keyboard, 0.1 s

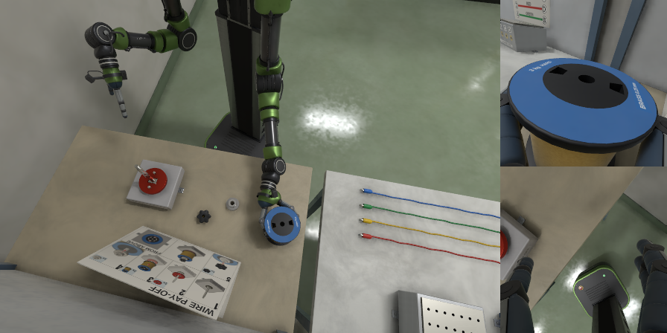R -534 770 613, -23 94 -26, -52 11 85, 126, tips 0 -75 146, 12 74 147, -12 74 147. L 106 892 140, 39 9 -92, -91 -9 -40, 104, tips 0 60 146, 12 -60 147, -12 -62 147. Base. Camera 1836, -1 92 39, 100 1 0

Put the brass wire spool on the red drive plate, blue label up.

L> r4 x15
